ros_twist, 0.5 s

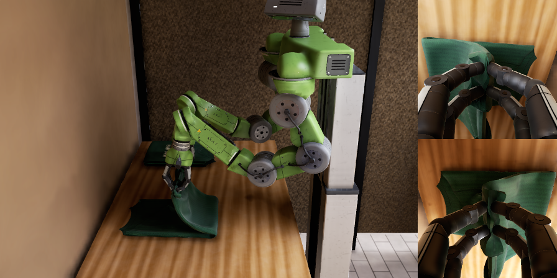R 460 -93 1006, 18 0 -98, -98 -1 -18, 2, tips 19 -6 145, 18 12 145, -18 14 146, -18 -4 147. L 459 99 1006, 18 1 -98, 98 1 18, 1, tips 18 6 145, 18 -11 145, -18 -11 146, -18 6 146. Base. Camera 274 1456 1731, 4 -93 -37, -100 -3 -3

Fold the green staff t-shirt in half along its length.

right_twist: {linear: {x: 0.067, y: -0.009, z: -0.071}, angular: {x: 0.01, y: 0.08, z: -0.01}}
right_gripper: {position: 0.000}
right_thumb: {thumb_x: 0.000, thumb_y: 0.000, thumb_z: 0.000}
right_index: {index_x: 0.000, index_y: 0.000, index_z: 0.000}
right_middle: {middle_x: 0.000, middle_y: 0.000, middle_z: 0.000}
right_ring: {ring_x: 0.000, ring_y: 0.000, ring_z: 0.000}
left_twist: {linear: {x: 0.068, y: -0.010, z: -0.072}, angular: {x: 0.00, y: 0.07, z: -0.01}}
left_gripper: {position: 0.000}
left_thumb: {thumb_x: 0.000, thumb_y: 0.000, thumb_z: 0.000}
left_index: {index_x: 0.000, index_y: 0.000, index_z: 0.000}
left_middle: {middle_x: 0.000, middle_y: 0.000, middle_z: 0.000}
left_ring: {ring_x: 0.000, ring_y: 0.000, ring_z: 0.000}
cmd_vel: {linear: {x: 0.000, y: 0.000}, angular: {z: 0.000}}
